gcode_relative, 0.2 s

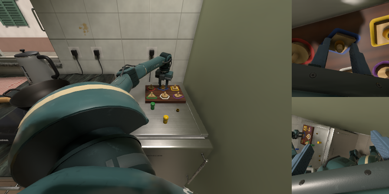R 187 -237 579, 60 31 -74, -2 -92 -40, 110. L 517 592 47, 8 4 -100, 54 -84 1, 38. Base. Head 60 38. Camera 72 74 470, 39 68 -62, 87 -50 0

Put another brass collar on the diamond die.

T2 G91 G1 X-3.8 Y-0.5 Z6.8 A0.0 B0.0 C0.0 S37.6
